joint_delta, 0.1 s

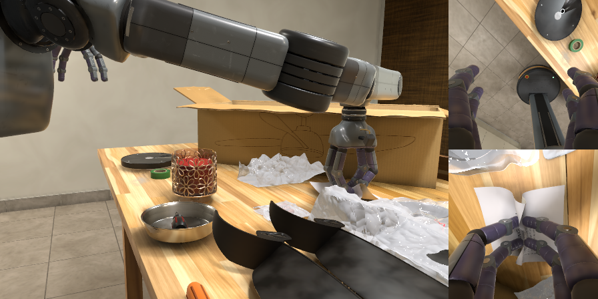R joints 39 68 -35 65 -108 88 46, 604 -603 23, 0 0 -100, -53 85 0, 0, tips 22 -11 174, 22 7 172, -22 10 173, -22 -8 173. L joints 145 56 -126 122 120 -87 145, 530 219 310, 0 0 -100, 0 -100 0, 151, tips 22 88 176, 22 -88 176, -22 -88 176, -22 88 176. Torso joints 541. Camera -379 -660 296, 91 38 -18, 39 -92 0

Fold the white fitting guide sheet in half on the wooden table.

R502505502507503506503500t500516492i500479489m500477488r500523488
